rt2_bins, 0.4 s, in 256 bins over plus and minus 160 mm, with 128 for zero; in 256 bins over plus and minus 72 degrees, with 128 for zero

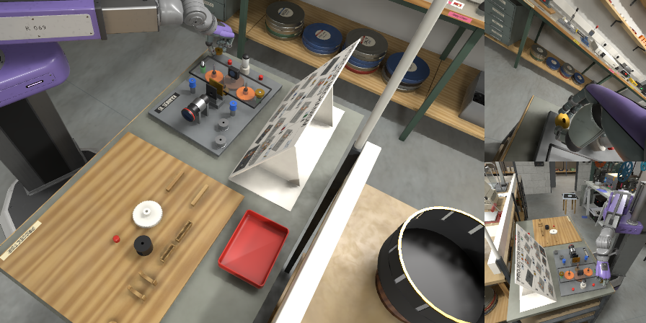R 218 672 49, -1 -1 -100, -12 99 -1, 20, tips 15 29 121, 24 64 123, 5 66 122, -8 29 64, -17 31 56. Base. Camera 1033 111 842, -42 37 -83, 59 80 6

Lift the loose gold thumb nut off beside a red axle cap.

0 129 128 120 129 128 127 193 126 109 135 129 138 131 128 139 132 127 128 129 128 128 128 128 128 128
